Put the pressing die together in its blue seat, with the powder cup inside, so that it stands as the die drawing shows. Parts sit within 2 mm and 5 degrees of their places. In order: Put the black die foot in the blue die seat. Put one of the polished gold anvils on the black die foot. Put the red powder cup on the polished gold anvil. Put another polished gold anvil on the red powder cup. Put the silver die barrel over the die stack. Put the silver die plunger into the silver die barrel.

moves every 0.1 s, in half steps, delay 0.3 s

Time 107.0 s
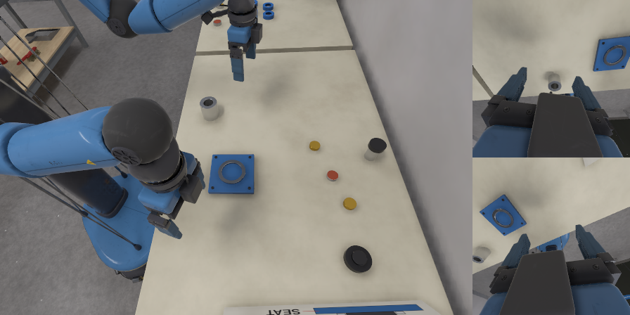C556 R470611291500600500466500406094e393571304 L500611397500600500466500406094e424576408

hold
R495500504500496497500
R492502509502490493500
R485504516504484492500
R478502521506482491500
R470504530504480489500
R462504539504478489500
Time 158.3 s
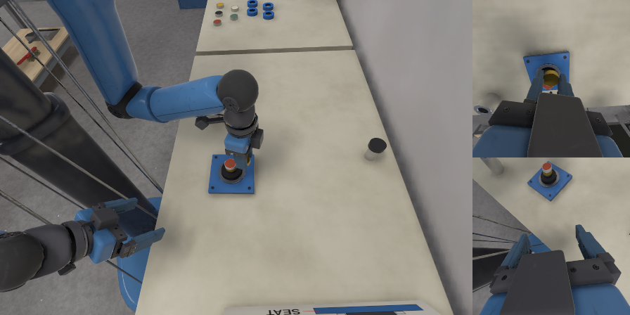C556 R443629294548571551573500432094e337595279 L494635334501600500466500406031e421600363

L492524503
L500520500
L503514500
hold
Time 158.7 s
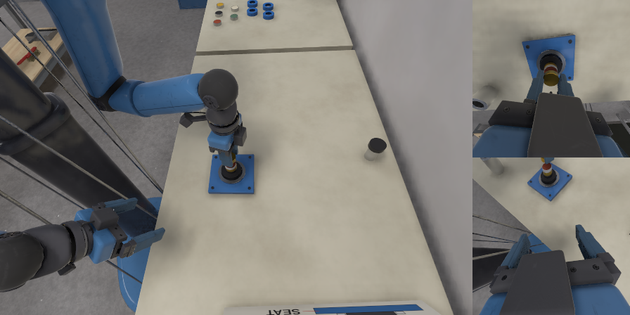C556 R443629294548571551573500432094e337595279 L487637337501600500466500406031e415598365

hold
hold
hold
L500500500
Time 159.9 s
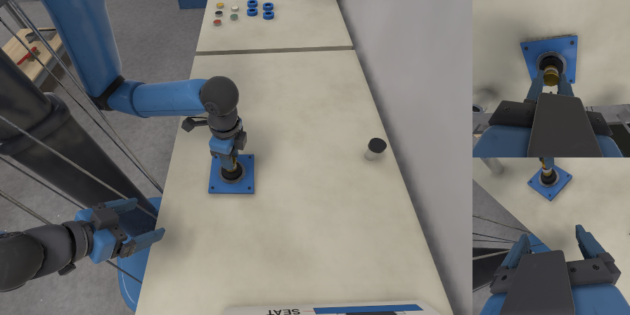C556 R443629294548571551573500432094e337595279 L487641337501600500466500406031e414598365

hold
L500500500
hold
hold
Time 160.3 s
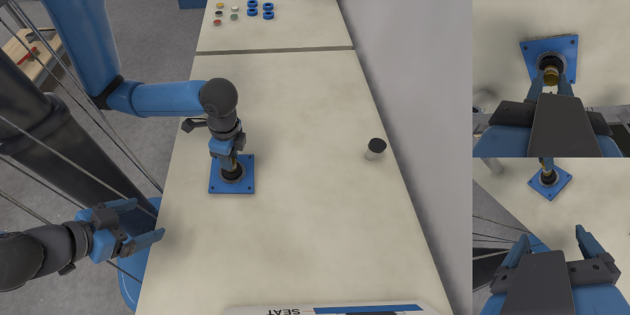C556 R443629294548571551573500432094e337595279 L487642337501600500466500406031e414598365

hold
hold
hold
L500500500500500500529
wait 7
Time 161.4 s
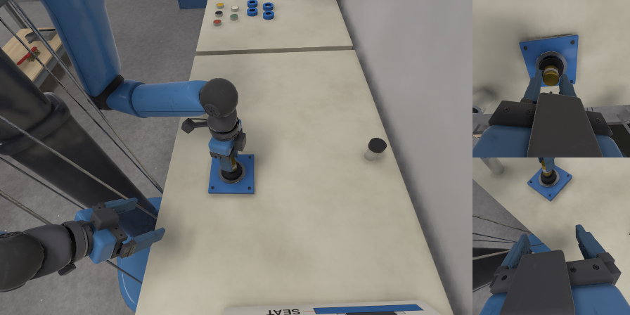C556 R443629294548571551573500432094e337595279 L487642337501600500466500406052e414598365

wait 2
R500494500 L500494500
R500482500e500482500 L500482500e502482499
R500466500e500464500 L500466500e500464500
R500456500e500456500 L500458500e500456500
R498458501e500458500 L498458501e500458500
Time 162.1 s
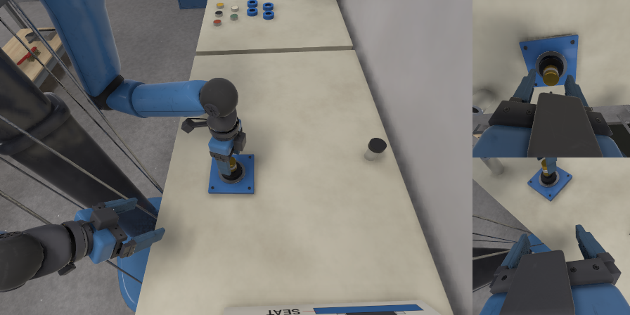C556 R443628294548571551573500432094e337594279 L487641337500600500466500406060e414597365

R500466500e500462500 L498466501e500462500
R500482500e500476500 L500482500e500476500
hold
hold
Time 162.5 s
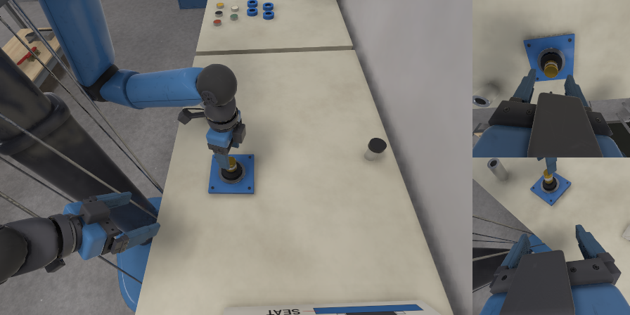C556 R443619294548571551573500432094e337585279 L487632337501600500466500406060e414588365

L500498500
hold
hold
L502498499
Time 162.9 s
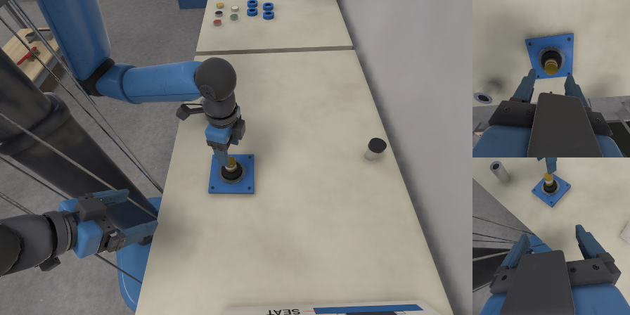C556 R443618294548571551573500432094e337584279 L487631337500600500466500406060e414587365

L506498501 B498499500
L508500501 B497497500
L510500503 B496496500
L511498502 B495495500
L517498500 B493494500
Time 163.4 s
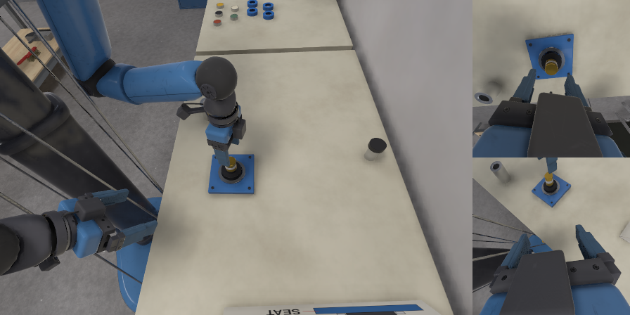C556 R443618294548571551573500432094e336584279 L488631337500600500466500406060e414587365

L521500502 B492492500
L522500503 B492491500
L525498504 B491491500
L528498501 B490491500
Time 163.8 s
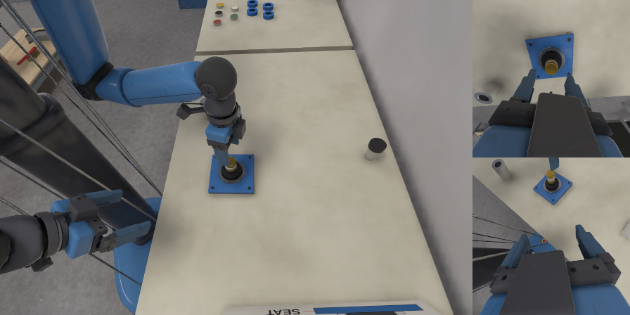C556 R438618294548571551573500432094e332584278 L487631337500600500466500406060e413588362

L530500503 B489490500
L531500504 B489489500
L531498504 B489489500
L530498503 B489489500
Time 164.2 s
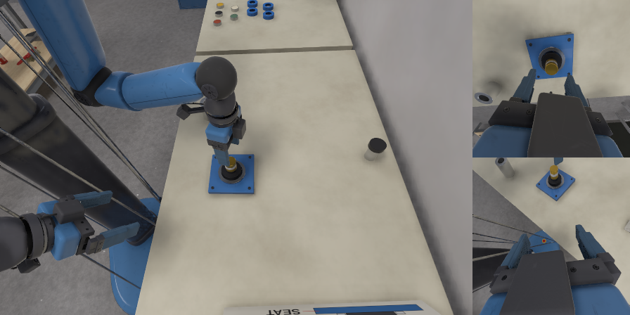C556 R433618293548571551573500432094e327584278 L487631337500600500466500406060e413589360

L531500502 B488489500
L531500502 B488489500
L531498504 B489489500
L529498506 B490489500
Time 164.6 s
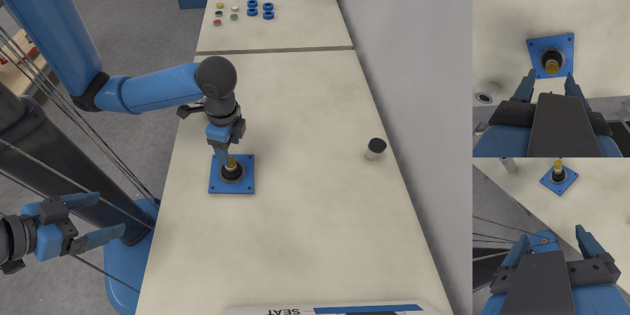C556 R426618293548571551573500432094e321584277 L487630337500600500466500406060e412591357

L527500502 B490490500
L526500501 B491491500
L522500503 B492492500
L520500503 B493493500
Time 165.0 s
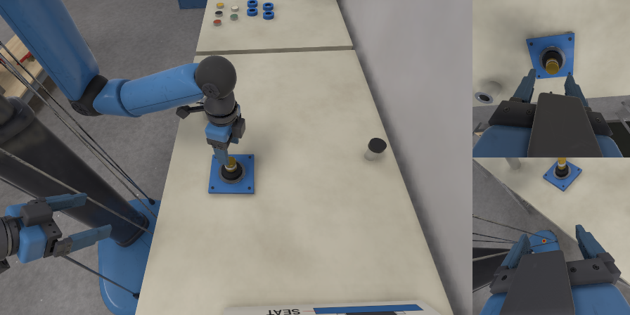C556 R419618292548571551573499432094e314584277 L487630338500600500466500406060e411592354

L517500502 B493494500
L514500502 B495495500
L511500502 B496496500
L507500500
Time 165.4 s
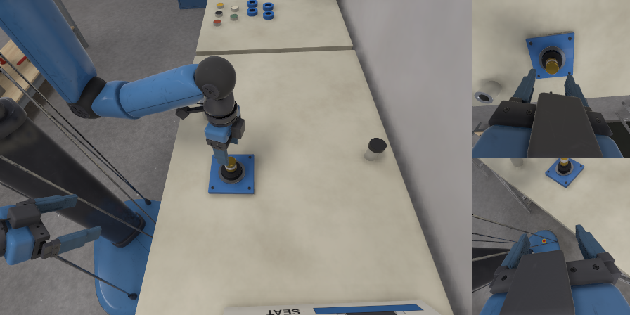C556 R415618292548571551573500432094e309584276 L487631338500600500466500406060e411592353

B499499500
hold
hold
hold
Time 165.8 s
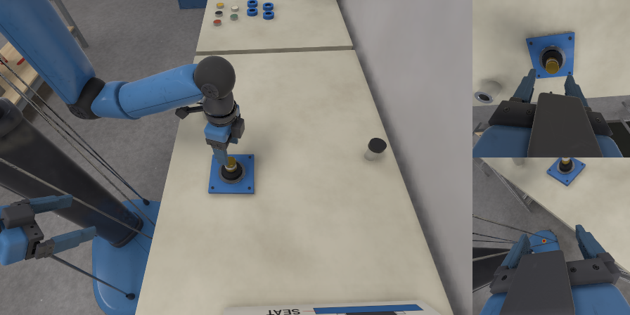C556 R413618292548571551573499432094e306584276 L487630338501600500466500406060e411592352

hold
L499500506
L501500514500500500526
L502502523
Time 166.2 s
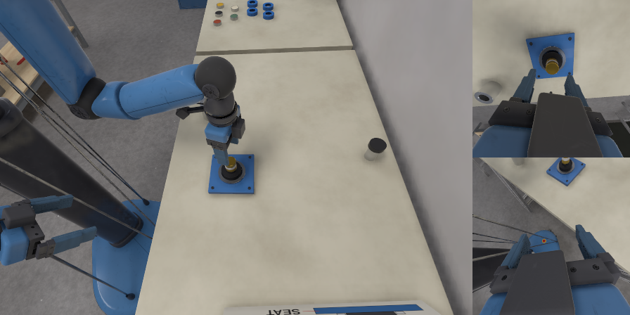C556 R413618292548571551573500432094e306584276 L487631338501600500466500406060e411592352

L503502530
L506500541
L506498551
L505498556
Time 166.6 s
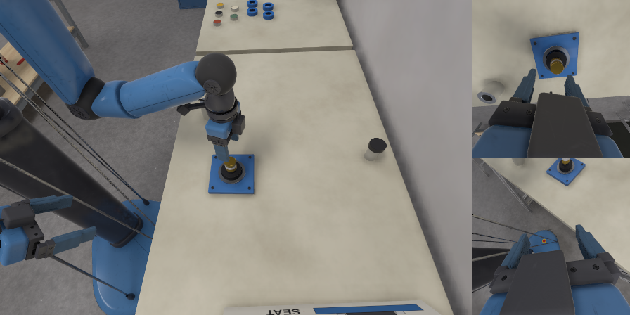C556 R413618292548571551573500432094e306584276 L487631342500600500466500406060e410592352

L504500562
L503502568
L501502572
L495502574
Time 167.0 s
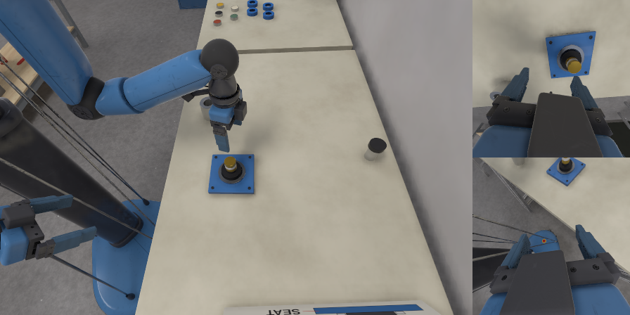C556 R413618292548571551573500432094e306584276 L488631354500600499466500406086e411592352

L488502574
L478502571
L472504569
L462506566
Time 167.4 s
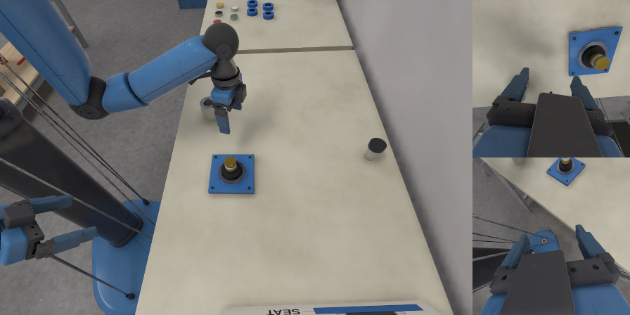C556 R413618292548571551573500432094e306584276 L488631368500600499466499406086e412592352

L456508565
L453508560
L451510554
L452518549
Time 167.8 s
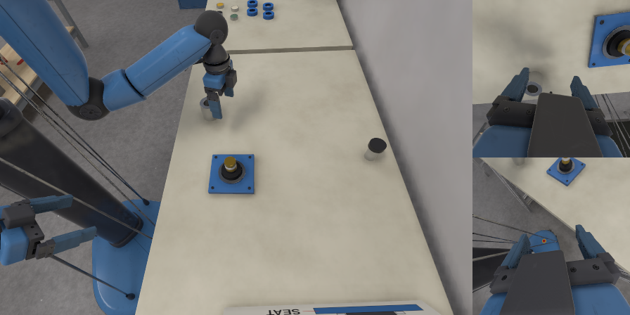C556 R413618292548571551573500432094e306584276 L481632384501600499466499406086e411592351

L455528544
L469544528
L484556515
L495554506
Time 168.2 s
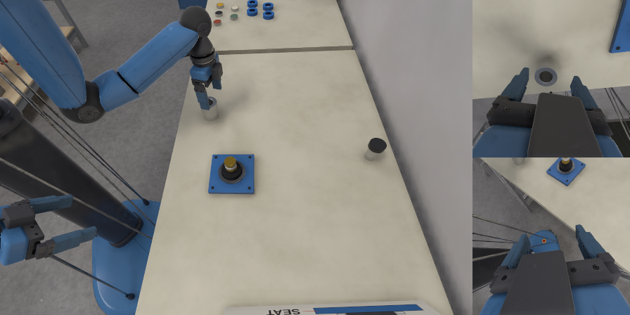C556 R413618292548571551573500432094e306584276 L469637396501600499466500406086e407592348

L500548503
L500540500
L500532500
L500522500
